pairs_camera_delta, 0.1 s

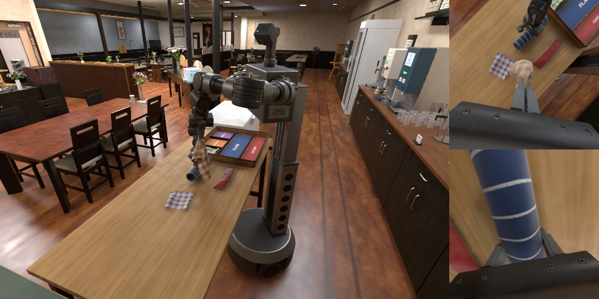R -166 131 1508, 0 89 45, -93 -16 32, 59. L -115 -65 1093, -6 71 70, 98 -9 18, 2. Base. Camera 841, 0 -89 -45

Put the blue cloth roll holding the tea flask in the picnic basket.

R: position x=+1 y=-21 z=-7 rotation rx=+0.0 ry=+0.1 rz=-0.1 grip=-10 | L: position x=+0 y=+0 z=+0 grip=-2 | base forward=+0 left=+0 turn_left=+0.0
